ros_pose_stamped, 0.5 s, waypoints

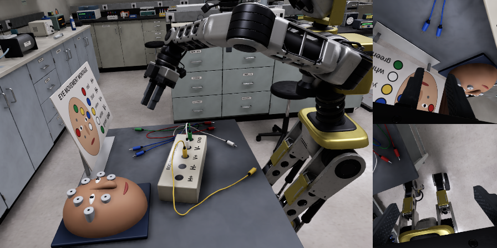R 315 -130 277, 0 0 -100, 0 -100 0, 110. L 579 162 172, 45 36 -82, -63 78 0, 32. Base. Camera 407 880 487, 7 -88 -48, -100 -6 -5
right_pose: {position: {x: 0.3155, y: -0.1301, z: 0.2772}, orientation: {x: -1.000, y: 0.001, z: 0.000, w: 0.001}}
right_gripper: {position: 0.1100}
left_pose: {position: {x: 0.5790, y: 0.1618, z: 0.1716}, orientation: {x: -0.318, y: 0.898, z: 0.101, w: 0.285}}
left_gripper: {position: 0.0325}
base: {forward: 0.0000, left: 0.0000, turn_left: 0.000}

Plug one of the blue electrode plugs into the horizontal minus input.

right_pose: {position: {x: 0.3154, y: -0.1299, z: 0.2774}, orientation: {x: -1.000, y: 0.000, z: 0.000, w: 0.001}}
left_pose: {position: {x: 0.5912, y: 0.1728, z: 0.0576}, orientation: {x: -0.319, y: 0.899, z: 0.100, w: 0.281}}
